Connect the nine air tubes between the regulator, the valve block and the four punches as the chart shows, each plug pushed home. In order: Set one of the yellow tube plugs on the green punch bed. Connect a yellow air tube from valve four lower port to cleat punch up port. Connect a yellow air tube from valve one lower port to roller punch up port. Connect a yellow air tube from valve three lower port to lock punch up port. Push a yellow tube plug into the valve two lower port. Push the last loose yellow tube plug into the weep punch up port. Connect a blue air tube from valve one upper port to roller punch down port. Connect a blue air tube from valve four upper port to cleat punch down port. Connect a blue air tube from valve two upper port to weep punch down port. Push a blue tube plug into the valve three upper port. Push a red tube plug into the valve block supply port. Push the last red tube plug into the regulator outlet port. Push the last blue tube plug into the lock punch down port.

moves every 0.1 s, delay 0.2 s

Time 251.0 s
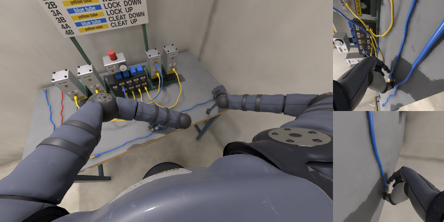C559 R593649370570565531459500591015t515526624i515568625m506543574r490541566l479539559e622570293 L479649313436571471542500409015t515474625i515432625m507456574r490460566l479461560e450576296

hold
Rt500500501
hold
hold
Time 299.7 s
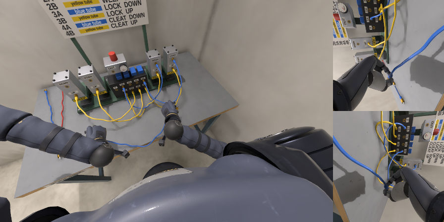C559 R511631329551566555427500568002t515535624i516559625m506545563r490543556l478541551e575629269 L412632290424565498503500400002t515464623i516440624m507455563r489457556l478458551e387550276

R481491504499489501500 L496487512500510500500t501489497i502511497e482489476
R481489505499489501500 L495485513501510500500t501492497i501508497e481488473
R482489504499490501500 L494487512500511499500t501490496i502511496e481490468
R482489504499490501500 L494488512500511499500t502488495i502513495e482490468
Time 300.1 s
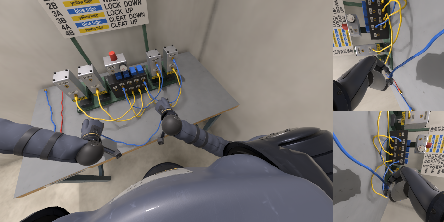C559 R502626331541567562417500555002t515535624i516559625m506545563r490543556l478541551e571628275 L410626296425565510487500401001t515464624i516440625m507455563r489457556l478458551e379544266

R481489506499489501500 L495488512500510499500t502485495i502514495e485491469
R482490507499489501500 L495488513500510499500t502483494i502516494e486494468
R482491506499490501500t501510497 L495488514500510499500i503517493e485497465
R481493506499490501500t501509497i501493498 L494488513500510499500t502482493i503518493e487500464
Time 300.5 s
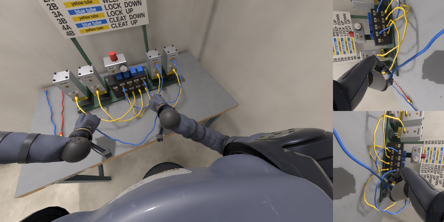C559 R493621334530568566409500541002t515535624i516559625m506545563r490543556l478541551e568627281 L408621302428566521472500404001t515464623i516441624m507455563r489457556l478458551e372539253

R481495506499489500500 L493490511500511499500e488503463
R482496507499489500500 L492490510500511499500e490505463
R483500506499490500500t501509497i501491497 L491491510500510499500e492507464
R483502507499490501500t501511496i502489496 L491492509500510499500e494509465
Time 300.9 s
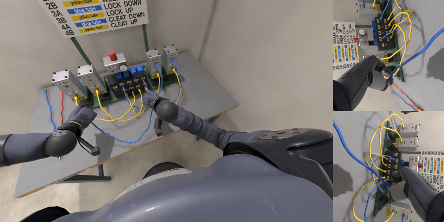C559 R484619336519570569404500526002t515536624i516559625m506545563r490543556l478541551e564625287 L405616307433567532457500410000t515463623i516441624m507455563r489457556l478458551e367539238

R482501508499489501500t501508498i501492498 L491492508500510499500e496509468
R483502508499489500500t501509497i501492497 L490492508500510500500e497508471
R483503508499489500500t502511496i502489496 L489492508500511500500e499508474
R484503509499490501500t501509497i501492497 L489492509500511499500e499507476
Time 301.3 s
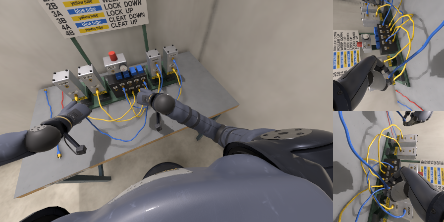C559 R476619340508571570401501511002t515536624i516559625m506545563r490543556l478541551e563623292 L401612312439568542444500417000t515463623i516441624m507455563r489457556l478458551e364542223

R485502509499490501500 L489494509499510499500e499505482
R485503509499489500500t501508497i501493498 L489495508499510499500e501504487
R485503510499489500500t501509497i501492498 L489493509500510499500e501502490
R485503509499489500500 L489493509500510500500e501501493
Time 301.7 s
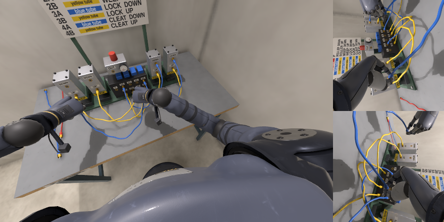C559 R468620343497572570400500495002t515536624i516559625m506545563r490543556l478541551e562620297 L397609316447568550431500427000t515463623i516441624m507455563r489457556l478458551e364546213

R485501508500489500500t501511496i502489496 L489493509500510500500t501488496i502512496m500500499e500498496
R486502508499490501500t500507498i501492498 L489494508500510500500t501490497i501509497e501496499
R487503509499491501500t501508497i502491497 L490494507499510500500t501493498i501507498e501493502
R487504509499491500500t500508498i501492498 L490493507499509500500t501493498e500493501
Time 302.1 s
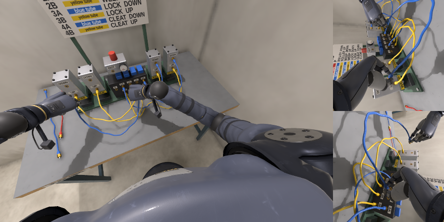C559 R460621347486572568402501479001t515536624i516559625m506545563r490543556l478541551e561616303 L392606320456569557421500439000t515463623i516441624m507455563r489457556l478458551e364546210

R487503509499492500500 L490493508500509499500i501507498e500494503
R487505510500493500500i501491497 L490495509500508499500e500498505
R488507513500494500500i501492497 L489496510500507500500e499503506
R488507518499495500500 L489496513499507500500e499506509
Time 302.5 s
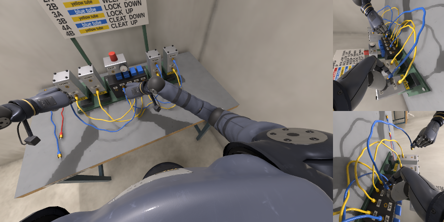C559 R454623351477573564406500466002t515536624i516560625m506545563r490543556l478541551e558612308 L388604324465569563413500450001t515464624i516440625m507455562r489457556l478458551e364543211

R489507520t501509497i501492497 L491498516500505500500e499505514
R491508519t501508498 L494500518e499505515
R494504516 L495501516500501500500
R497504512 L496502511
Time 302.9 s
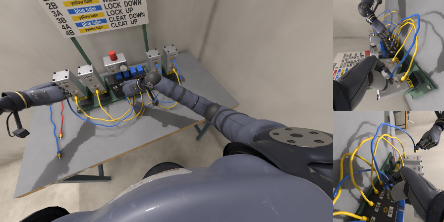C559 R449626358473574562409500460001t515536624i516560625m506545563r490543556l478541551e554609312 L383602330471570565409500459001t515464624i516440625m507455562r489457556l478458551e364544215

R498502507 L498500506
R499500502t500508497
hold
hold
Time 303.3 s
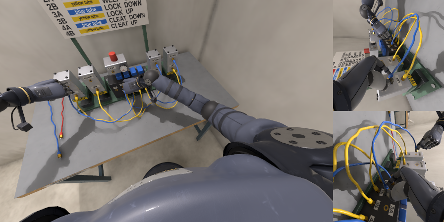C559 R447628363473574562409500460002t516536624i516559625m506545563r490543556l478541551e551607313 L382603335471570566409500460001t515464624i516440625m507455562r489457556l478458551e364546220

hold
L500500500
Rt501509497i502491497 Lt500491497i501509497
R500499500t501510497 L499499500499500500500i502510497
R500499501 L499499501498500499500
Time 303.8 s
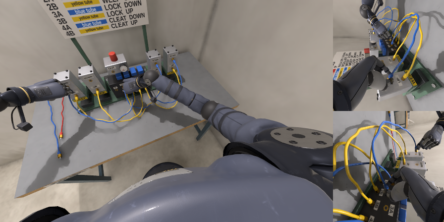C559 R446628364473574562409500460002t515536624i516559625m506545563r490543556l478541551e551607313 L381603335471570566409500460001t515464624i516440625m507455562r489457556l478458551e364546220

R500499502499500500500 L499499501497500499500t501491497
R500499502498499499500 L499499501496500499500
R500498502498499499500 L498498502496500498500
R500498502498500499500 L499498503496500498500
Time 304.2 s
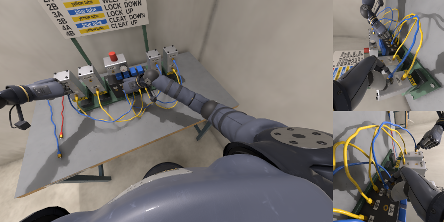C559 R446628364473574561409500459001t516536624i516559625m506545563r490543556l478541551e550607313 L381603335472572563409500459001t515464623i516441625m507455562r489457556l478458551e364545221

R500498503498500499500 L498498502496500498500
R500498503 L498498501496499498500
R500499502499500500500 L499498502496499498500
R501499502498500499500 L499498502497500499500
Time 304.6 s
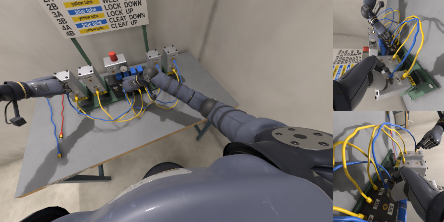C559 R446627365474576559409500459001t516536624i516559625m506545563r490543556l478541551e549605315 L380602336474577559409500459001t515464623i516441625m507455562r489457556l478458551e364545224

R501498502 L500498502498500499500
L500499502498500500500
L500499501499500500500
R500500500
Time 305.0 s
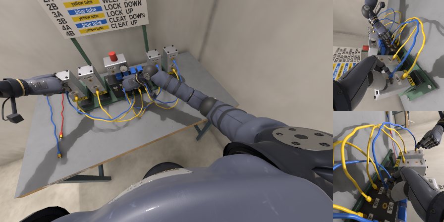C559 R446627366474578557409500459001t516536624i516559625m506545563r490543556l478541551e549604316 L380602337475580555409501459001t515464623i516441625m507455562r489457556l478458551e364544226

hold
hold
Ri501490497 L500501499t501490497
R500499501t501510497i501489497 L499501499i501511497
R499499502t501511496 L498501500i501511496
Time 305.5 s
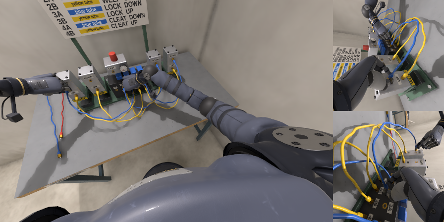C559 R446627366474578557409500459001t516536624i516559625m506545563r490543556l478541551e548604316 L380602337475580555409500459001t515464623i516441625m507455562r489457556l478458551e364543226

R498499503 L499500502t501490497
R498500503 L499500502
R499500503 L499499502
R499500503 L498499503
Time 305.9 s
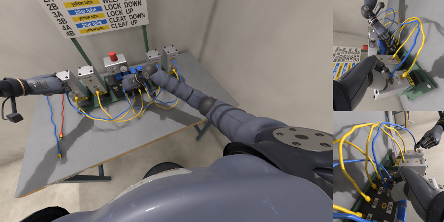C559 R446627367474578557409500459001t516537623i516560625m506545563r490543556l478541551e548604316 L379602337475580555409500459001t515464624i516441625m507455562r489457556l478458551e364544227

R498500504t500512496i502486495 L498499504t502486495i502513495m500500501
R498501505t501515494i503483493 L498499504t502483494i503515494
R499501505t501518493i504481492 L497500504t502480492i503518493
R499500505t501520492i504479491 L496500505t502478491i503520492
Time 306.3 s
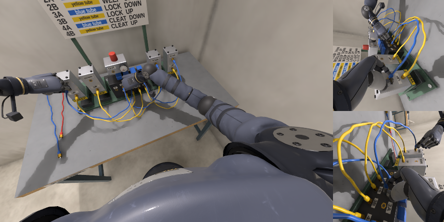C558 R445627368474578557409500459000t516537623i516559625m506545563r490543556l478541551e547603317 L379602338475580555409500459000t515464624i516442624m507455562r489457556l478458551e364544228

R499500506t500523490i503476489 Lt503475489i504523490
R498501504t500525489i500475488 Li505524489
Rt500524489i500475488 L496501504
Lt502475489
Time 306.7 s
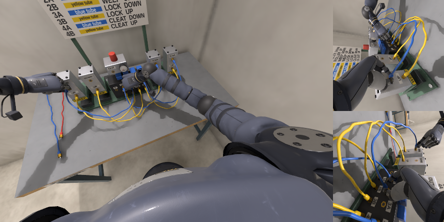C558 R445627369474578557409500459000t517537623i519559625m506545563r490543556l478541551e546603317 L378601339476580555409500459000t516463623i516441625m507455563r489457556l478458551e364544229

hold
hold
hold
hold
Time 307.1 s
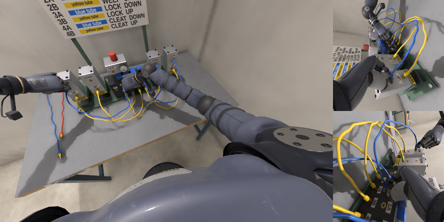C558 R445627369474578557409500459000t517537623i516559625m506545563r490543556l478541551e546603317 L378602339476580555409500459000t516463623i516441625m507455563r489457556l478458551e364544229

R499501506 L496501505t502474488i505526488
R498501508 L495501506
R498500510t501523490i505476489 L494502507
R498501511 L494503508i505526487
L494502508
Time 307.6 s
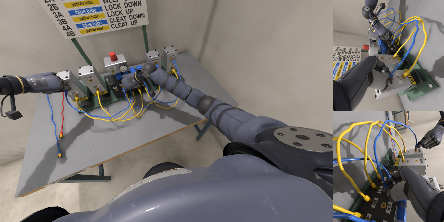C558 R444627369474578557409500458000t517538623i516559625m506545563r490543556l478541551e545603318 L378601339476580555409500459000t516462623i516441625m507455563r489457556l478458551e364544230

L494502508
Lt502473487i505527487
Rt499523490
Lt502472487
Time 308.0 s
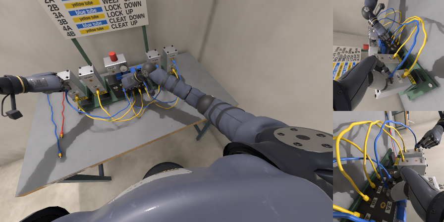C558 R444627370474578557409500458000t518538623i516559625m506545563r490543556l478541551e545603318 L378602340476580555409500459000t516462623i516442624m507455563r489457556l478458551e364544231

R499502511 L494502508
R499502512 L494502509
R498502513t498523490i505475488 L493503511
R499502513 L492503512
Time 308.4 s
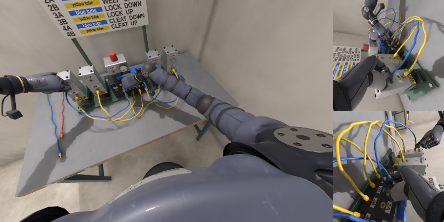C558 R444627370474578557409500458000t518538623i516559625m506545563r490543556l478541551e545602318 L378602340476580555409500459000t516462623i517441624m507455563r489457556l478458551e364544231

R499502513 L492503511
Lt502474488
hold
Rt498524489i504474487
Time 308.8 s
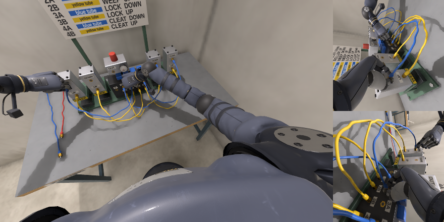C558 R444627371474578557409500458000t517537623i516558625m506545563r490543556l478541551e544602319 L377602341476580555409500459000t516462623i517441625m507455563r489457556l478458551e364545232

Rt501525489
Rt501526488
R498503512i503474487 L492503510
R498503513 L491504511i504526487
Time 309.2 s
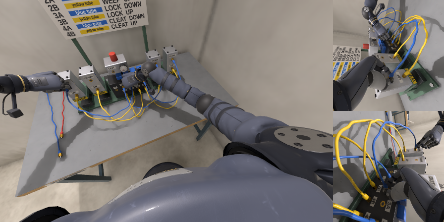C558 R444627371474578557409500458000t518537623i518558625m506545563r490543556l478541551e544602319 L377602341476580555409500460000t517462623i517441625m507455563r489457556l478458551e364545232

R498503515 L491504512
R497503517 L490504513
Lt502473487i504527487
Rt500527487i504473486 Li505528486
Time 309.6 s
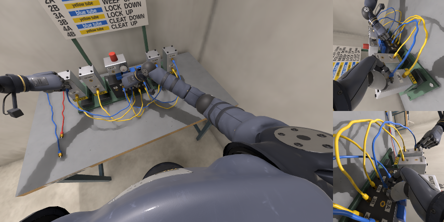C558 R444627372474578557409500458000t519537623i517558625m506545563r490543556l478541551e543602320 L377602342476580555409500460000t517462623i517441624m507455563r489457556l478458551e363545233

Lt502472487i505529486
hold
Rt500528486i504471485 Lt502472486
R497503516t501529486
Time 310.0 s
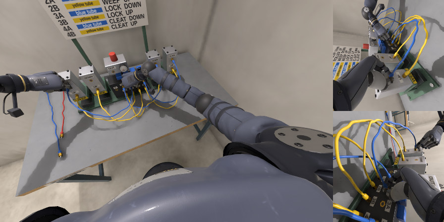C558 R443627372474578556409500458000t519538623i517558624m506545563r490543556l478541551e543602320 L377602342476580555408500460000t518461623i516441624m507455563r489457556l478458551e363545234

R498503513 L492504510t501473487i505528486
R498503511 L494504508e500497500
R498503508 L495503507e500497499
R499502505t500528487i504472486 L497503505e500499499
R499502503 L498502503e500498498
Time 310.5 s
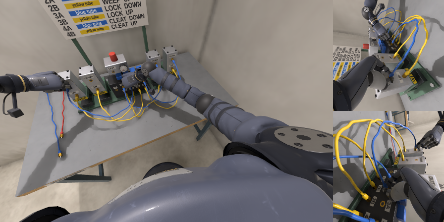C558 R444627371474578557409500458000t519538623i518558625m506545563r490543556l478541551e544602319 L377602342476580555409500460000t518461623i517441625m507455563r489457556l478458551e364544233

R500501501 L499502502
R501500499t502527487i505474487 L500502500
R501500498 L501501498t502474487i504527487
R502500496t503523490i505477490 L502501496
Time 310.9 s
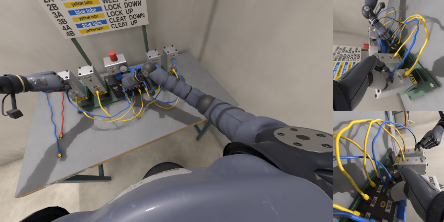C558 R445627370474578557409500458000t517537623i516558624m506545563r490543556l478541551e546603317 L378601340476580555409500459000t518462623i517441625m507455563r489457556l478458551e364543230

R502499495t503520492i504480492 L502501495t503475488
Rt503522491i504477490 Lt503481492i504520492m500500499
Rt504524489i505474488 L502500496t503479491i504522491
Ri501476488 Lt504476489i504525488
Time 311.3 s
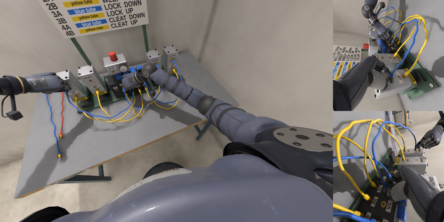C559 R445627368474578558409500459000t516538623i516559625m506545563r490543556l478541551e547603316 L379602338475580555409500459000t516462623i516441625m507455563r489457556l478458551e365543227

Rt505523490i502477489 Lt503475488i502527487
Rt506522490i504478490 Lt504476489i502526487
Li503526488
hold
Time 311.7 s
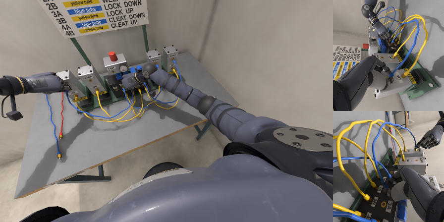C559 R445627368474578557409500459000t514538623i516558625m506545563r490543556l478541551e547603316 L379602338475580555409500458000t516461623i518440625m507455562r489457556l478458551e365543227

Rt505522491
R501499496 L501499497i505525489
R500500498t505522491 L500500499
R499500501 L498501502t506477490i505524489
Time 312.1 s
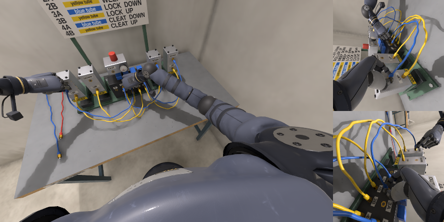C559 R445627368474578558409500459000t516538623i519558625m506545563r490543556l478541551e547603316 L379602338475580555409500459000t515461623i516441625m507455562r489457556l478458551e365543227

R498499503 L497501504t506481492i504520491
R497499505t505518493i500482493 L496500505t505484494i503517493
R498500503t504511496i499489496m500500499l500501499 L497501503t504481492i503520492
R500501501t503513495i500487495 L499501501t503477490i503524489
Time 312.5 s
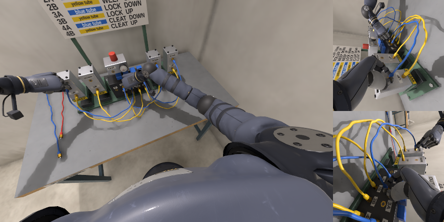C558 R445627370474578557409500459000t517537623i519558625m506545563r490543556l478541551e545603317 L378602340476580555409500459000t517461623i516441625m507455562r489457556l478458551e364544230

Rt502516494i502485494 Lt504474488i505527488m500500501
Rt502518493i503482493 Lt504474487i505527487
Rt503522490i504478490m500500501 Li503528486
Rt503524489i505476489 L499502501t503474488i504527487
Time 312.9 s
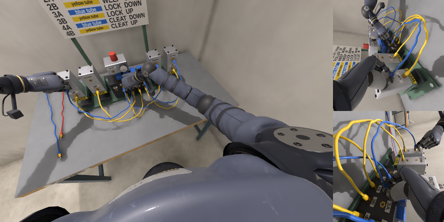C559 R445627369474578557409500459000t519537623i516559625m506545562r490543556l478542550e546602317 L378602340475580555409500459000t519461623i518441625m507455562r489457556l478458551e364543230

Rt502517493i502483493 Lt502482492i502519492
Rt500505498i500495498m500500499 L499501500t501495498i501506498
R500502501t500499500i500501500 Lt501501500i501499500
Rt500498500i500502500 Lt501502500i501498500
